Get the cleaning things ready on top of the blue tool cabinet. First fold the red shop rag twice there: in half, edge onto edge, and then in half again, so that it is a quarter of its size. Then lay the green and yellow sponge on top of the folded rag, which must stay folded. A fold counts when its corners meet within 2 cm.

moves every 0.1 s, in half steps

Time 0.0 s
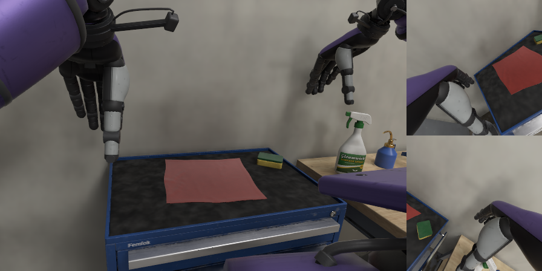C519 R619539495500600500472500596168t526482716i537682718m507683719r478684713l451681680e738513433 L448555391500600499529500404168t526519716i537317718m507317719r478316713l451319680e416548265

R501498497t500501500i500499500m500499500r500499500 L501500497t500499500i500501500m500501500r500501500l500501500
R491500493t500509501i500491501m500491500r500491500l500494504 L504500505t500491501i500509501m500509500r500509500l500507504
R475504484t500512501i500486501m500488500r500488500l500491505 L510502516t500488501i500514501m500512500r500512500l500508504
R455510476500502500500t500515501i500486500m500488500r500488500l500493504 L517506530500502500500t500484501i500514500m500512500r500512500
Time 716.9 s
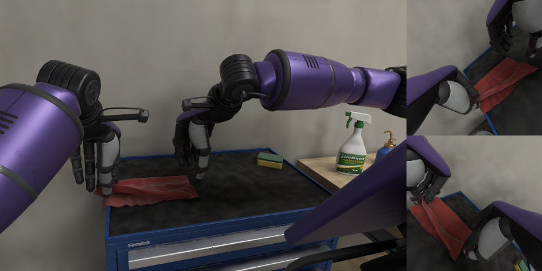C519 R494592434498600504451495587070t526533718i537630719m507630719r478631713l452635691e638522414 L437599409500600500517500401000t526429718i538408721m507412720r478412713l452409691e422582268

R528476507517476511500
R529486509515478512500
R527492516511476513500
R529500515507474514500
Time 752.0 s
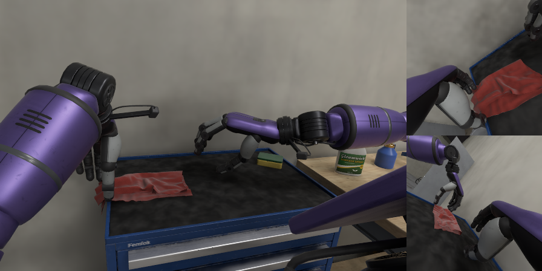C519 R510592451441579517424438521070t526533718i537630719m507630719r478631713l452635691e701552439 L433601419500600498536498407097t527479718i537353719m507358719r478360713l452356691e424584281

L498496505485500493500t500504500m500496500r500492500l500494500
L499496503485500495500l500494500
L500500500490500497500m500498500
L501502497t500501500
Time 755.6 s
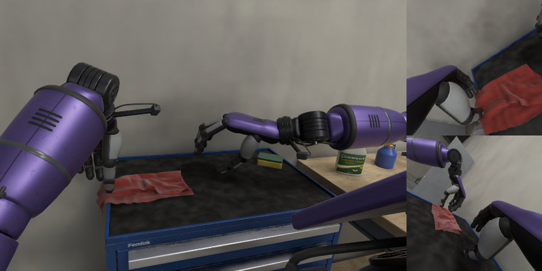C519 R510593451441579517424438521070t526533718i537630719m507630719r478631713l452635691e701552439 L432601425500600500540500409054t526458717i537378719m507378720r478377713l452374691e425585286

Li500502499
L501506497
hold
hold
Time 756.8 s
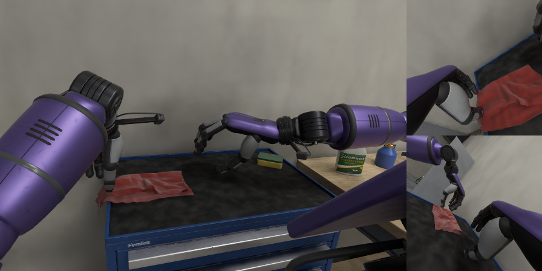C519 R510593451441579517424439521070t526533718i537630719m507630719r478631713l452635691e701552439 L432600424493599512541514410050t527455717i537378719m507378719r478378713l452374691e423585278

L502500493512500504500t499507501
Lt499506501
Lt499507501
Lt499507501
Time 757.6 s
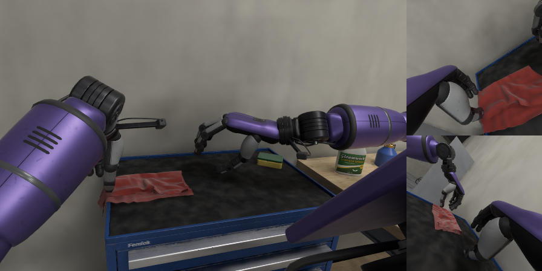C519 R510593451441579517424438521070t526533718i537630719m507630719r478631713l452635691e701552439 L432599424492598516541518410049t526456717i537381719m507379719r478380713l452377691e423585273

L502506493505498502500t502480496i500510498m500505499r500506500l500506500
L500504494500498500500t500503501i500500501m500501501r500499500l500498500
L501502496492498496500t499509502m500500501
L498502501486500492500t499514503
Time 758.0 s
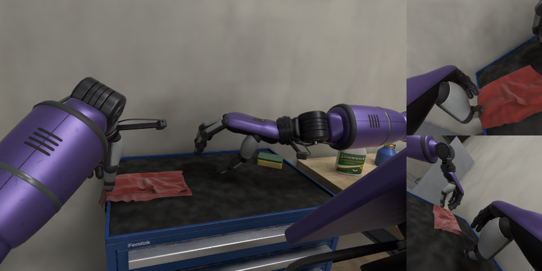C519 R510592451441579517424438521070t526533718i537630719m507630719r478631713l452635691e701552439 L432600423493599514542516411042t526450717i537382720m507381719r478381713l452377691e423585272

L497508503482500492500t500510502
L497510503482500492500t500509502
L501510502485500495500t500509502
L500508500490500495500t500509502
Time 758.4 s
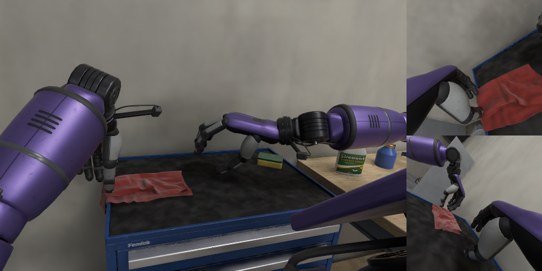C519 R510593452441579517424438521070t526533718i537630719m507630719r478631713l452635691e701552439 L432601424499600502543502410046t526454717i537382720m507381719r478381713l452377691e424585284

hold
L501508497500500500500
Lt500502500i500499500
hold
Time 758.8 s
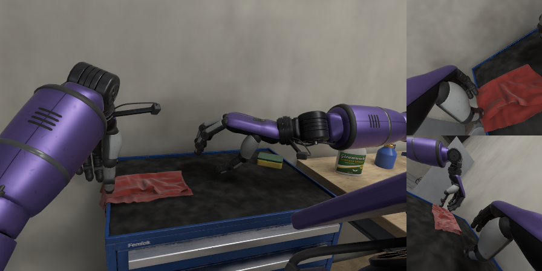C519 R510593451441579517424438521070t526533718i537630719m507630719r478631713l452635691e701552439 L432601424500600500543500409050t526458719i536382720m507381719r478381713l452377691e424585286

Lt500501500
Lt500502500i501497500m500498500r500498500l500499500
Lt500511500i501488500m500490500r500490500l500490500
L502506493498502501500t500514500i500485500m500489500r500489500l500489500
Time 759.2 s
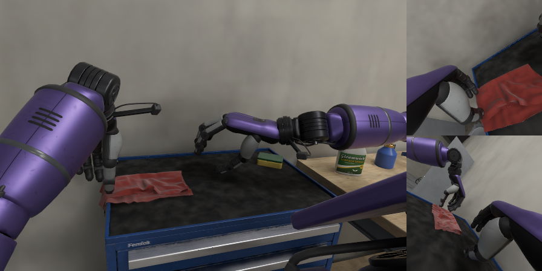C519 R510593451441579517424438521070t526533718i537630719m507630719r478631713l452635691e701552439 L432601424500600500542500409057t526460718i537378719m507375719r478375713l452371692e424585286

L504506492t500515500i500484500
L503506490500502500500t500513500i500486501
L501506491500502500500i500489501
L501506491500502500500i500490501
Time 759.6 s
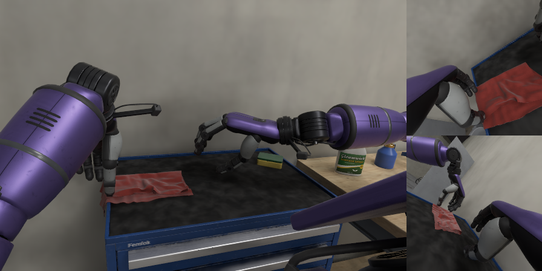C519 R510593451441579517424438521070t526533718i537630719m507630719r478631713l452635691e701552439 L432601422500600499541499409073t526469717i537369719m507370720r478370713l452366691e424584284

L501506491500502500500
L501506491499502498500t500496500i500499501m500502500r500504500l500505500
L502506493499502498500t500487499i500505500m500503499
L501506496t501480497i500510499m500505498
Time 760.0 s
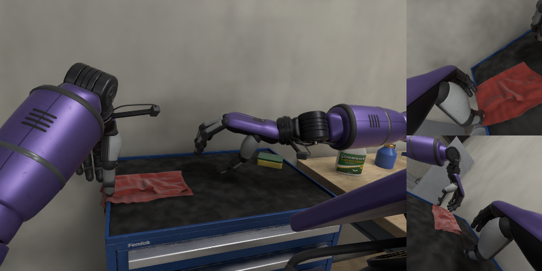C519 R510593451441579517424438521070t526533718i537630719m507630719r478631713l452635691e701552439 L433601421500600500539500408066t527463717i536369719m507372719r478373713l452370691e424584283

L501506496t501482498i500511499m500504499r500502500
L501504496498500501500t500492499i500506500m500504500r500503500l500503500
L501504496t499502501r500505500l500504500
Lt499504501i500501500m500503500r500506500l500506500
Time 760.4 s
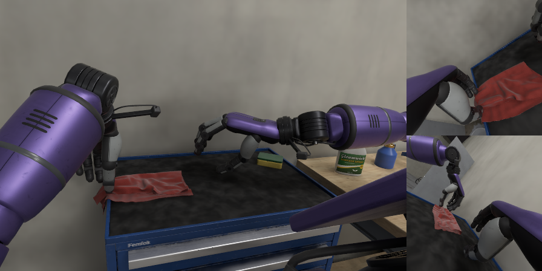C519 R510593451441579517424438521070t526533718i537630719m507630719r478631713l452635691e701552439 L433601421500600500540500408049t527452716i536376719m507377718r478377713l452374691e424584282

Lm500503500
Lt500503501i500501500m500502500
Lt500504501i500500501r500501500l500502500
Lm500500501r500501500
Lt500503501
Lr500502500l500501500
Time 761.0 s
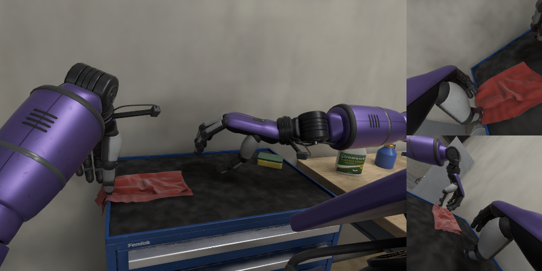C519 R510593451441579517424438521070t526533718i537630719m507630719r478631713l452635691e701552439 L432601421500600500540500408051t527456717i536377719m507379719r478382713l452378691e424584283

Lm500501500l500501500
Ll500502500
hold
Rt500505500i500497500m500497500r500497500l500498500 Lr500501500
R494500494t500506500i500495500m500495500r500495500l500496500
R486500490499500498500t500506500
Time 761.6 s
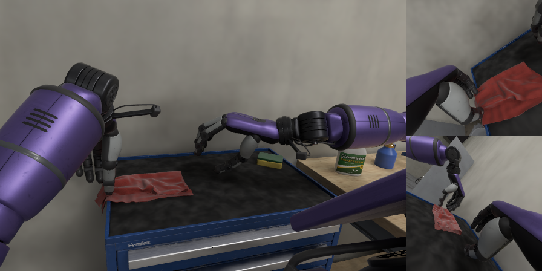C519 R509593451441579517424439521062t526538718i537626719m507627719r478628713l452632691e701552439 L433601421500600500540500408051t527456717i536377719m507380719r479384713l452380691e424584283

R476500486t500505500i500495500m500495500r500495500l500496500
R470496483499502498500t500504500i500495500m500495500r500495500l500496500
R470498483499502498500t500504500i500495500r500495500l500496500
R470496481499500498500t500505500i500495500m500495500r500495500l500495500
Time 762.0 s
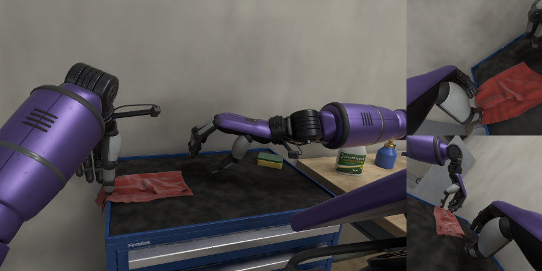C519 R503593448443580516423441522051t527543718i537620719m507621719r478622713l452627691e694550438 L432601421500600500540500408051t527456717i536377719m507380719r479384713l452380691e424584283

R470498483501502497500t500505500i500495500m500496500r500495500l500495500
R470498481t500505500i500495500m500496500r500495500l500495500
R472500481499502498500t500505500i500495500m500495500r500495500l500495500
R470498481t500505500i500495500r500495500l500495500
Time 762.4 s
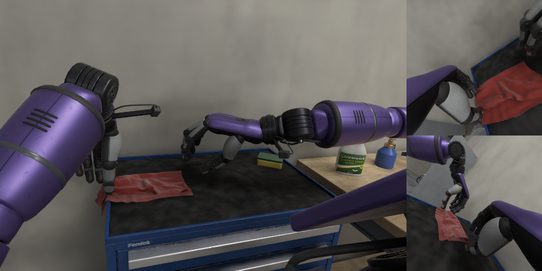C519 R496593445445582516422442523039t527549718i537614719m507615719r478615713l451621691e686548437 L432601421500600500540500408051t527456717i536377719m507380719r479384713l452380691e424584283

R470498483501502497500t500505500i500495500m500495500r500495500l500494500 Lt500502500
R470500481t500505500i500495500m500495500r500495500l500494500
R470498481501502497500t499505500i500495500r500495500l500494500
R470500481499502498500t499505500i500495500m500495500r500495500l500494500
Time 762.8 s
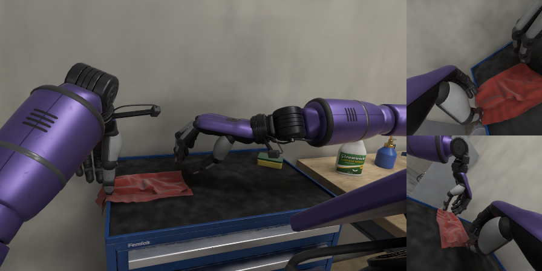C519 R490593442447583516420445524027t526555718i537608719m507610719r478609713l451613691e678546435 L432601421500600500540500408052t527457717i536377719m507380719r479384713l452380691e424584283

R470500481499502498500t500505500i500495500m500495500r500495500l501494500
R470502483499502496500t500505500i500495500m500495500r500495500l501494500
R470502483501502496500t500505500i500495500m500495500r500495500l500494500
R472504482500504494500t500505500i500495500m500495500r500495500l500494500
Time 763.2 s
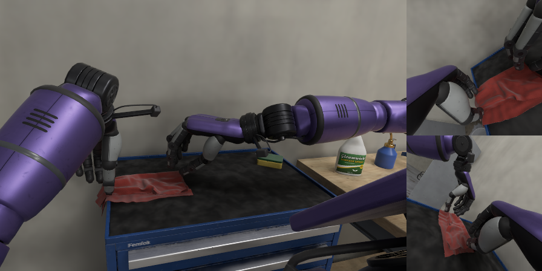C519 R483594439451586516418448526014t526562718i537601720m507603719r478603713l452605691e670542433 L432601421500600500540500408052t527457717i536377719m507380719r479384713l452380691e424584283

R482512485t500505500i500495500m500495500r500495500l500494500
R492520495501502497500t500506500i500495500m500495500r500495500l500494500
R499524498t500505500i500494500m500495500r500495500l500494500
R501520497500500500500t500506500i500494500m500495500r500495500l500495500
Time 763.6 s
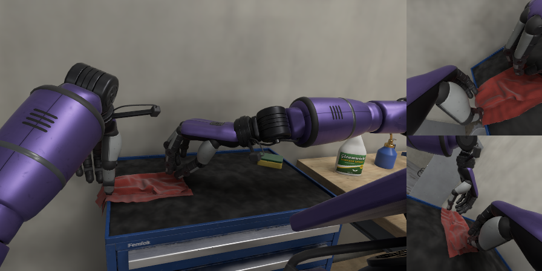C519 R482598438453587516418450527003t527568718i537596720m507598719r478597713l452598692e665542431 L432601421500600500540500408052t527457717i536377719m507380719r479384713l452380691e424584283

R501516496t500505500m500495500r500495500
R501512497t500501500i500499500m500499500
R501510497t500507497i500495498m500498499
R501508497t501514495i499492497m500497498
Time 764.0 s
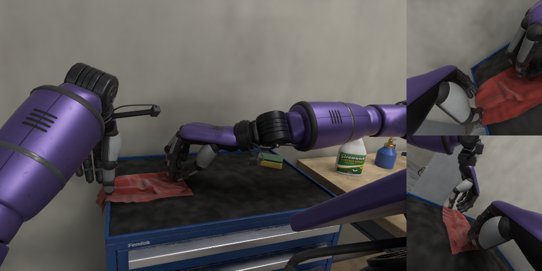C519 R482601438453587516418450527000t527572717i537592719m507593719r478592713l452595691e665545431 L432601421500600500540500408052t527457717i536377719m507380719r479384713l452380691e424584283

R501508497t502523491i499487495m500494497
R501508497t502518494i499490496m500496499
R501506497t501510497i499492497m500500501r500496500l500496500
Rt502515495i499489496m500499500
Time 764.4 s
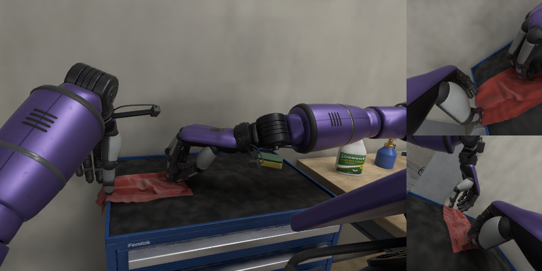C519 R482603438453587516418450527000t526574717i537592720m507591718r478590713l452593692e665546431 L432601421500600500540500408052t527457717i536377719m507380719r479384713l452380691e424584283

Rt503522492i499485495m500497499
Rm500497498
hold
L501504496
L501492496
L501476496
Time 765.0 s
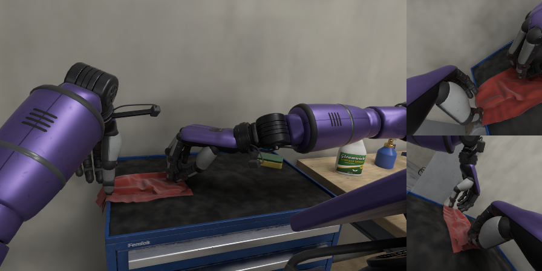C519 R482603438453587516418450527000t526575717i538592720m507590717r478588713l452592691e665546431 L432601421500600500539500408053t527457717i536377719m507380719r479384713l452380691e424584283

L501456497
R503498497 L501444497502502499500t500504501i500498500m500494500r500490500l500490500
R508498499 L502456493511510502500t500509501i500494500m500490500r500486500l500486500
R513500500 L500478489522520503500
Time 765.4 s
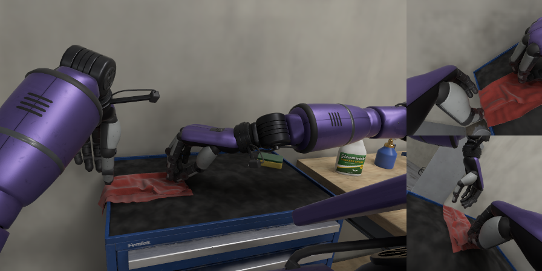C519 R482603438453587516418450527000t526576717i538592720m507590717r478588713l452592691e666546431 L433592421499600503536503407060t526461718i536374719m507375719r479375713l452371692e423581284

R515500499 L501492485527522503500t500505500e489496419
R515500499 L503494484526520501500e490488414
R514498503 L505494485524518502500
R514500503 L506496487522516501500
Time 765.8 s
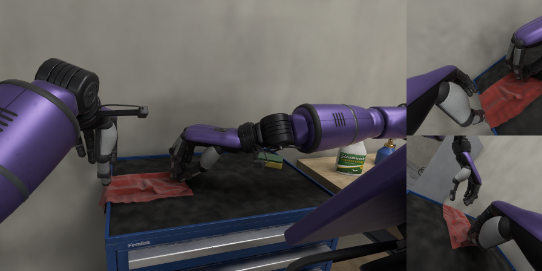C519 R485603439453587517418450527000t526576717i538592720m507590717r478588713l452591691e669546432 L434590420498598521520521404069t526466718i536371719m507370719r479370713l452366691e420577262

R511500500 L502500487521516499500
R510500498 L503502484518514498500
R510500498 L502502482516512498500
R510500498 L505502483515512499500e513544489
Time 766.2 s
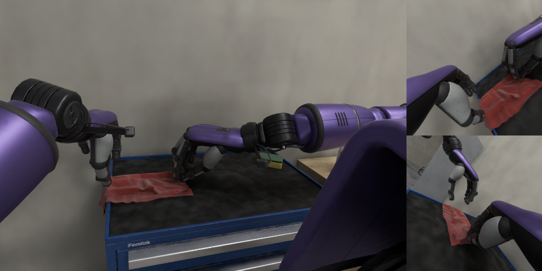C519 R487603439453587516418450527000t526576717i538592720m507590717r478588713l452591691e671546433 L435589420500593536509536407069t526466718i536371719m507370719r479370713l452366691e421574247

R508500499i498485494 L507504485515514501500e521572505
R506500498 L509508484517518500500e528588507
L511506483518520502500e529578502
L512504485518518502500e524558502
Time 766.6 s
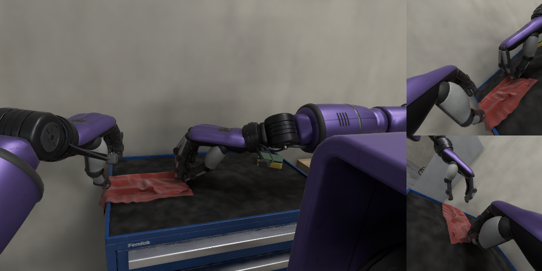C519 R488603439453587516418450527000t526575717i538592720m507590717r478588713l452591691e672546433 L436589418504587549496550413069t526466718i536371719m507370719r479370713l452366691e428593241

L513502489513514502500
L512502491508510499500
L509500495504508499500
L505500496502506499500
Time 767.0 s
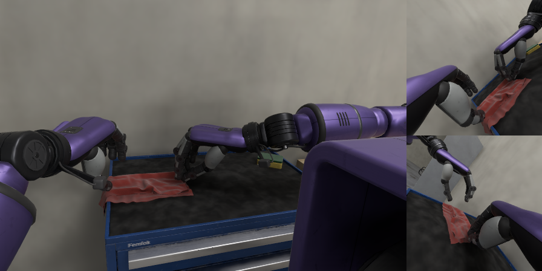C519 R488603439453587516418450527000t526575717i538592720m507590717r478588713l452591691e672546433 L438589416507582557489558419069t526466718i536371719m507370719r479370713l452366691e433602238

hold
R501500497 L503498497
hold
hold
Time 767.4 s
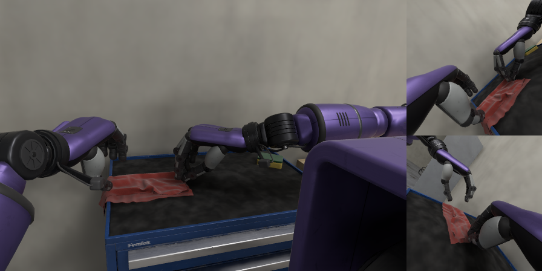C519 R488603440453587516418450527000t526575717i538592720m507590717r478588713l452591691e672546433 L438589417508582557488558419069t526466718i536371719m507370719r479370713l452366691e433601238

hold
hold
L503498497
hold
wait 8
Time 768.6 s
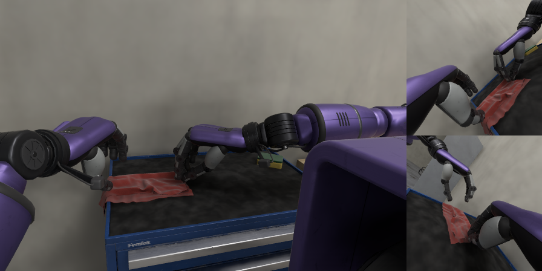C519 R488603440453587516418450527000t526575717i538592720m507590717r478588713l452591691e672546433 L439589417508582557488558419069t526466718i536371719m507370719r479370713l452366691e433601238

hold
hold
hold
hold
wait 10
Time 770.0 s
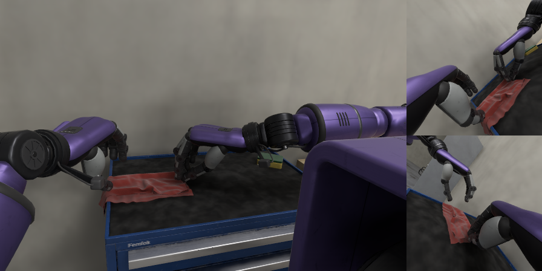C519 R488603440453587516418450527000t526575717i538592720m507590717r478588713l452591691e672546433 L439589416508582557488558419069t526466718i536371719m507370719r479370713l452366691e433601238

hold
hold
hold
hold
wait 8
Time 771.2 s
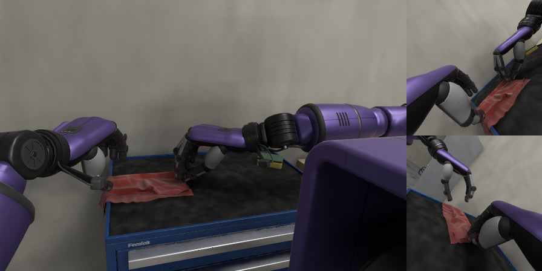C519 R488603440453587516418450527000t526575717i538592720m507590717r478588713l452591691e672546433 L439589416508582557488558419069t526466718i536371719m507370719r479370713l452366691e433601238

hold
hold
hold
hold
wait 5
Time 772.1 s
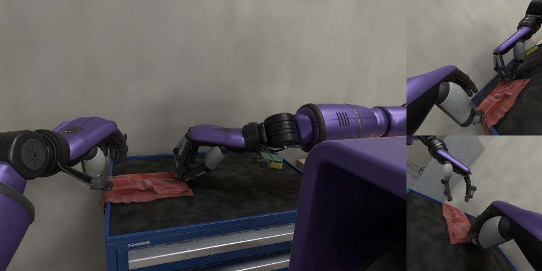C519 R488603440453587516418450527000t526575717i538592720m507590717r478588713l452591691e672546433 L439589416508582557488558419069t526466718i536371719m507370719r479370713l452366691e433601238

hold
hold
hold
hold
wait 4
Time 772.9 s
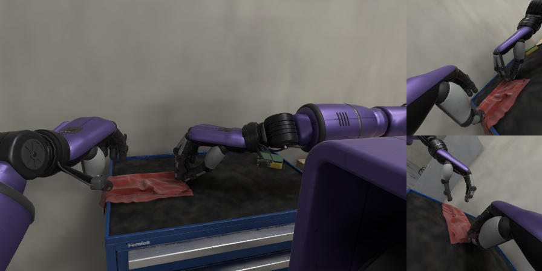C519 R488603440453587516418450527000t526575717i538592720m507590717r478588713l452591691e672546433 L439589416508582557488558419069t526466718i536371719m507370719r479370713l452366691e433601238

hold
hold
hold
hold
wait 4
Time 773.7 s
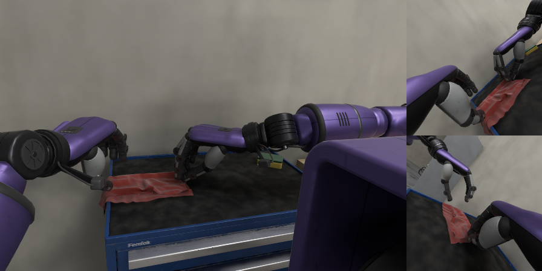C519 R488603440453587516418450527000t526575717i538592720m507590717r478588713l452591691e672546433 L439589416508582557488558419069t526466718i536371719m507370719r479370713l452366691e433601238

hold
hold
hold
hold
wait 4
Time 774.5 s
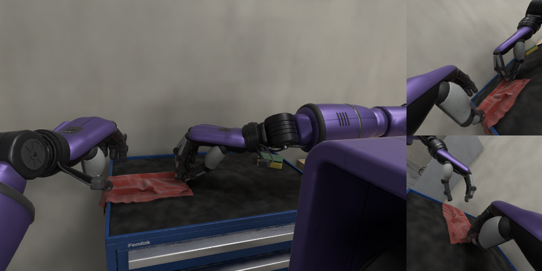C519 R488603440453587516418450527000t526575717i538592720m507590717r478588713l452591691e672546433 L439589416508582557488558419069t526466718i536371719m507370719r479370713l452366691e433601238

hold
hold
hold
hold
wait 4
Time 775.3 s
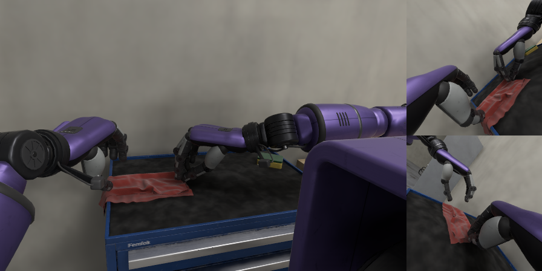C519 R488603440453587516418450527000t526575717i538592720m507590717r478588713l452591691e672546433 L439589416508582557488558419069t526466718i536371719m507370719r479370713l452366691e433601238

hold
hold
hold
hold
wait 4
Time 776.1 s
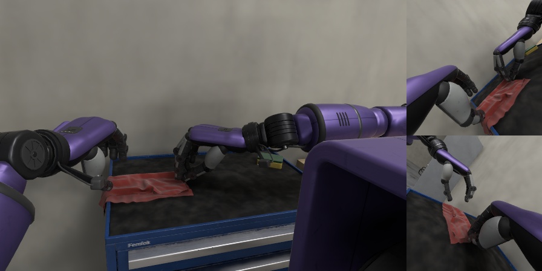C519 R488603440453587516418450527000t526575717i538592720m507590717r478588713l452591691e672546433 L439589416508582557488558419069t526466718i536371719m507370719r479370713l452366691e433601238

hold
hold
hold
hold
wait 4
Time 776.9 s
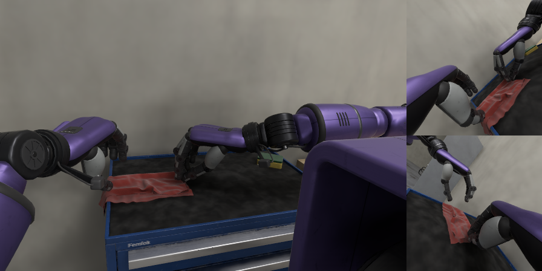C519 R488603440453587516418450527000t526575717i538592720m507590717r478588713l452591691e672546433 L439589416508582557488558419069t526466718i536371719m507370719r479370713l452366691e433601238

R501490497 L503500497t500494500i500504500m500504500r500504500l500503500
R499484496 Lt500493500i500505500m500505500r500505500
R488482491 L503500497m500505500l500504500
R479488489500500500500 L503500497t500495500i500505500m500505500r500505500l500504500
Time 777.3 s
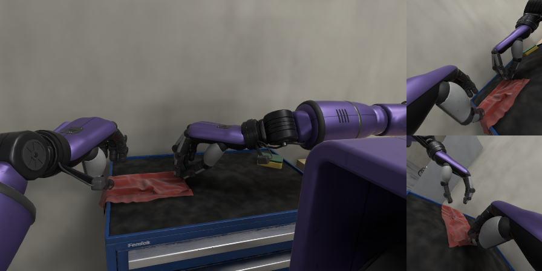C519 R486600439453587516418450527000t526575717i538592720m507590717r478588713l452591691e671544433 L439589417508582557488558419057t527459718i536376719m507375719r479375713l452370691e433601238

R476496487 L504502499t500496500i500505500m500505500r500505500l500504500
R480504486t502520492i498487495r500504500l500504500 L504502499t500496500i500505500m500505500l500504500
R490510491t502514494i499490496m500499500 L504500499t500496500i501505500m500505500r500504500l500504500
R499514496t501507497i499494498m500501501 L503500497t500496500i501505500m500505500r500504500l500505500
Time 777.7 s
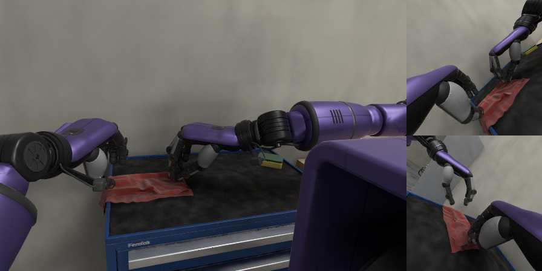C519 R483602438453587516417451527000t526575716i537592720m507590718r478592713l452595691e666544431 L439590417508582557488557419046t527454718i537382719m507382719r479380713l452375691e433602238

R501514497t500500499i500498499m500503501 Lt499496500i500505500m500505500r500504500l500505500
R501512497t500498500i500499500m500503501 L504500499t499495500i500505500m500505500r500504500l500505500
R501506496t501503499i500496499m500501501r500496500l500496500 L504500499t500495500i500505500m500505500r500504500l500505500
Rt502513496i499490497m500497499 L504502499t500495500i500505500m500505500r500504500l500506500
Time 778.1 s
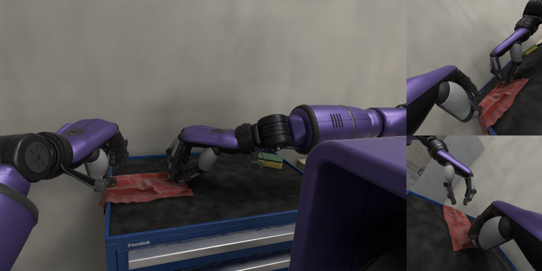C519 R483603438453587516418450527000t525574716i538593720m507592719r478590713l452593692e667547432 L440590417508582557488557419034t526449718i537389719m507388719r479386713l452381692e433602239

R506504498t503521492i498485494m501495497 Lt500495500i500505500m500505500r499504500l500506500
R511504500t503521492 L503502497t500495500i500505500m500505500r499504500l500506500
R516502503t503520493 L503502497t500495500i500505500m500505500r500504500l500506500
R518500504 L504502499t500495500i500505500m500505500r500505500l500506500
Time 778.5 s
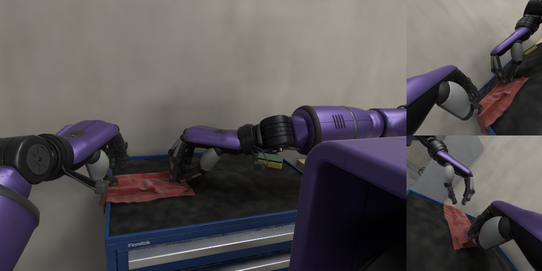C519 R484604438453587516418450527000t525577715i537593720m508591718r478588713l452591691e668547432 L440591417508582557488558419023t527443718i537394720m507394719r478390713l452388692e433602238

R518500504t504520493i498484494 Lt500495500i500505500m500505500r500505500l500506500
R518502502 L504500499t500495500i500505500m500505500r500505500l500506500
R517500500 L503500497t500495500i500505500m500505500r500505500l500506500
R515500501 L503502497t500495500i500506500m500505500r500505500l500506499
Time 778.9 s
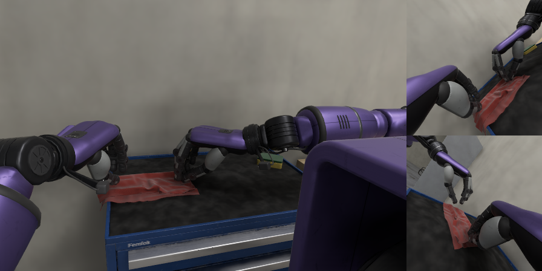C519 R489604439452586517418450527000t525578716i537593720m508592718r478588713l452591691e672548433 L440592418508582557488558419009t527436718i537401720m507401719r478397713l451397692e433602239

Lt499495500i500506500m500505500r500505500l500506499
Lt499495500i500506500m500505500r500505500l500506500
R501500496 Lt500495500i500505500m500505500r500505500
Lt500499500i500502500m500501500r500506500
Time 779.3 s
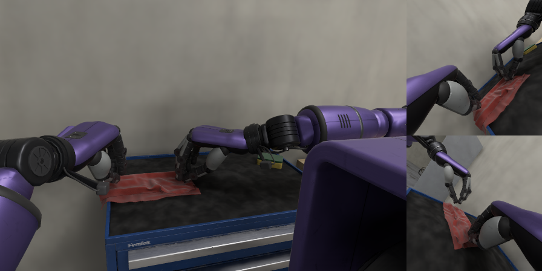C519 R489604439453587516418450527000t525578716i537594720m508592718r478588713l452591691e673547434 L440592418508582557488558419000t526431718i537407720m507406719r478403713l451403691e433603238

Lt501493498i500505498m500502499r500505500
Lt501484495i499508497m500504498
Lt502478492i499511495m500506497
Lt501487496i499508498m500503499
